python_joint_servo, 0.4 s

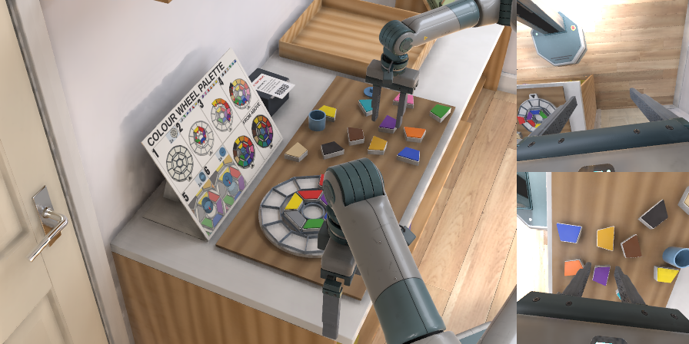R joints 73 64 -80 115 -99 88 -35, 520 -374 64, 0 0 -100, 100 -9 0, 57. L joints 117 78 -85 122 -68 113 -132, 404 446 334, 0 0 -100, 0 100 0, 128. Torso joints 659. Base. Camera 236 1160 1302, 29 -67 -68, -93 -38 -3
right.servo_j([1.275, 1.124, -1.392, 2.011, -1.726, 1.540, -0.603])
right.gripper.move(0.057)
left.servo_j([2.044, 1.367, -1.491, 2.121, -1.183, 1.972, -2.302])
left.gripper.move(0.128)
torso.move(0.659)
base.move(0.000, 0.000, 0.000)

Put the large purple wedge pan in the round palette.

right.servo_j([1.266, 1.141, -1.408, 2.004, -1.737, 1.514, -0.571])
